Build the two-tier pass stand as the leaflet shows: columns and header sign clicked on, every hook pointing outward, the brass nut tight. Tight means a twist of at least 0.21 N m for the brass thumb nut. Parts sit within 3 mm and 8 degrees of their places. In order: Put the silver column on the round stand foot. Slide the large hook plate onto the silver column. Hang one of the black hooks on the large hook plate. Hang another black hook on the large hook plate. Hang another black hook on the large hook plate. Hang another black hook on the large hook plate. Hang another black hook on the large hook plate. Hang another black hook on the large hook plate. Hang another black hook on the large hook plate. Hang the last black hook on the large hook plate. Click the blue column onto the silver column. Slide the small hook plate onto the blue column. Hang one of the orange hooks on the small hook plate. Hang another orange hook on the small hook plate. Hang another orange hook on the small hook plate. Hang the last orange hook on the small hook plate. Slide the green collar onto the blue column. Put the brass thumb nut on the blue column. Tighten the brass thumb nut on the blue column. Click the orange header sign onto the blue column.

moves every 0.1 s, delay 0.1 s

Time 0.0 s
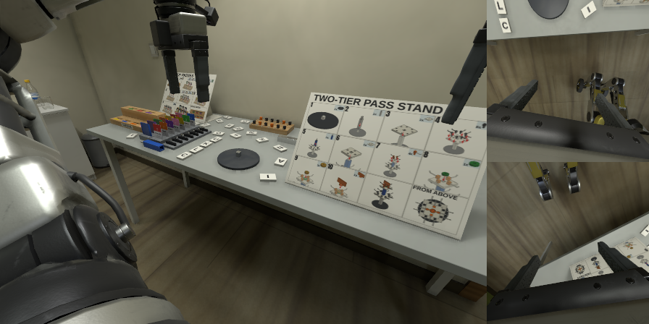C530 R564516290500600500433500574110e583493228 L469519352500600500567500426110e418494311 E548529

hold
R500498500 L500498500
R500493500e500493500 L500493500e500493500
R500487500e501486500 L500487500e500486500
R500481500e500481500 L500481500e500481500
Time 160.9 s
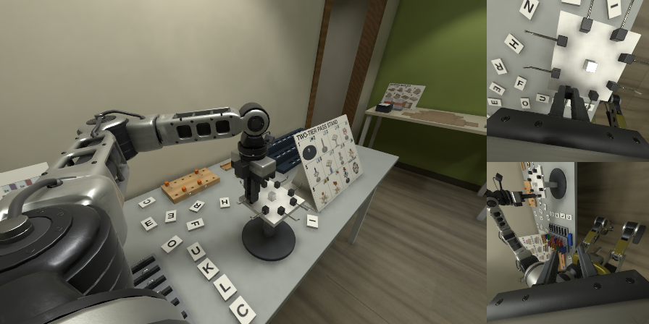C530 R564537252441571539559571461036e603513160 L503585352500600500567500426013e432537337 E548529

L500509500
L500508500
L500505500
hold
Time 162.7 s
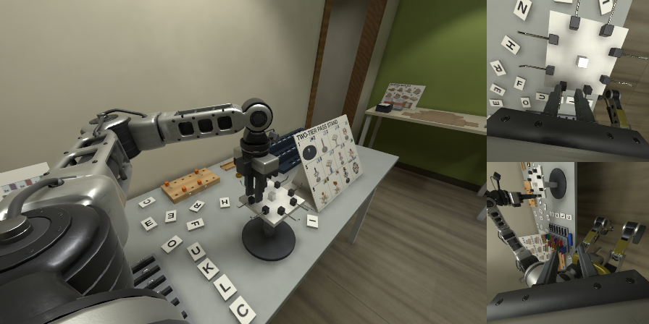C530 R564537252441571539559571461036e603513160 L505581348500600497561498421026e434536338 E548529

L520488452488531500500
L517495447487533501500
L511502444486534501500
L505508443485535501500
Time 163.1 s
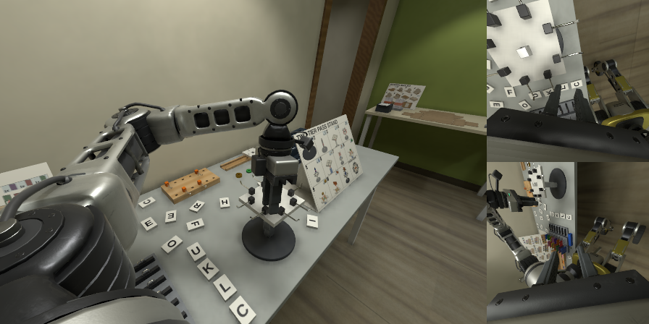C530 R564537252441571539559571461036e603513160 L513575328495598482521483404026e445534341 E548529

L498510443484535501500
L492511444483534502500
L485514448482531504500e523513501
L480518452482529505500e521514500
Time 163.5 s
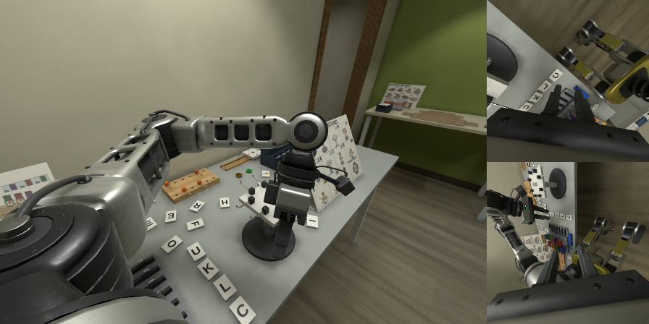C530 R564537252441571539559571461036e603513160 L513579304479592466472461412026e456538343 E548529

L478524459484525504500
L478528468486520504500
L483523478490513503500
L489516487494508502500
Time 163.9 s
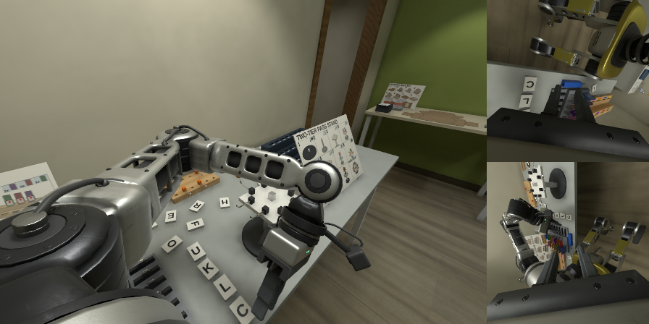C530 R564537252441571539559571461036e603513160 L504589286458580457447440440026e463546343 E548529

L495508494497504501500
L498503499
hold
hold
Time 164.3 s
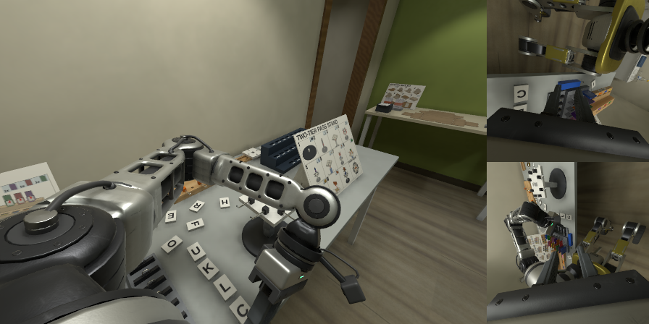C530 R564537252441571539559571461036e603513160 L501593282453577456443436449026e464550342 E548529

hold
B491500500
B476500500
B460500500
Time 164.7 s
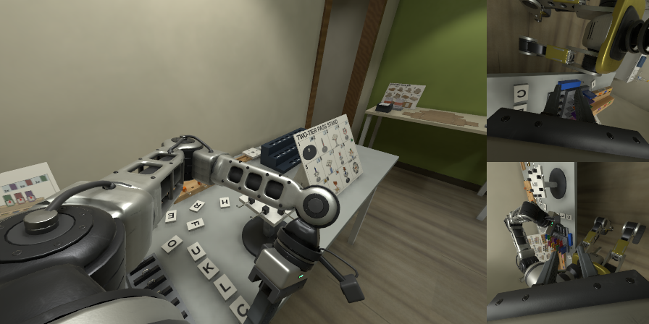C530 R563537252441571539559571461036e603513160 L501594282453576456444435448026e464550342 E548529

B450500500
B448500500
B453500500
B465500500
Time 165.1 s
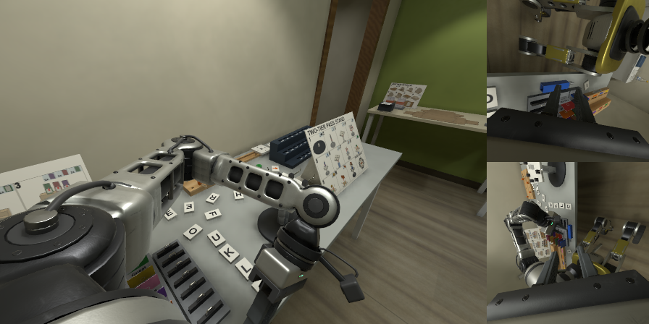C530 R564537252441571539559571461036e603513161 L501593282453577456444436448026e464550343 E548529

B482500501
hold
hold
L501500500
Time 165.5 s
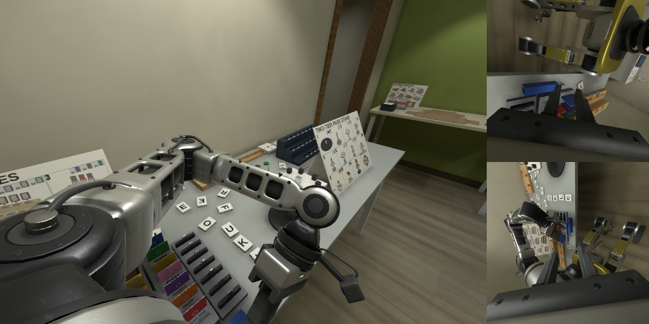C530 R564537252441571539559571461036e603513160 L501594282453577456443436448026e464550343 E548529

hold
hold
hold
L499502502497505497509
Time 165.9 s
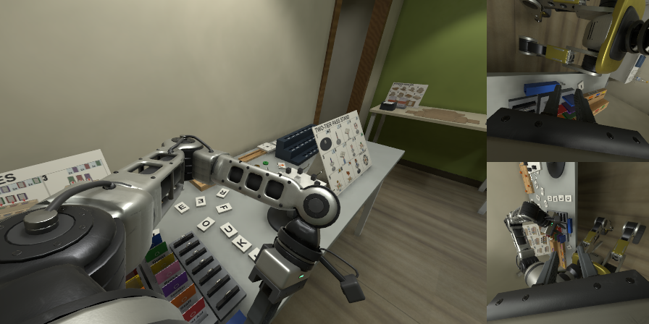C530 R564537252441571539559571461036e603513160 L501593282453577456444436448026e464550342 E548529

L497505504493511494500
L495510508488519489500
L493514511484526485500
L491516512481531482500
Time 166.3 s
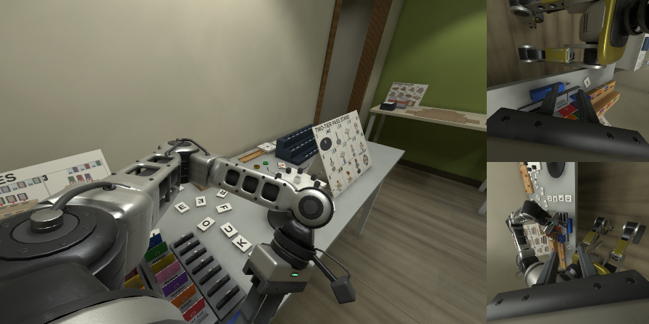C530 R564537252441571539559571461036e603513160 L500597285453576455427438471035e462551342 E548529

L490517513480534481500
L491517514479535480500
L491517514479535480500
L491518514480534480500e486502498
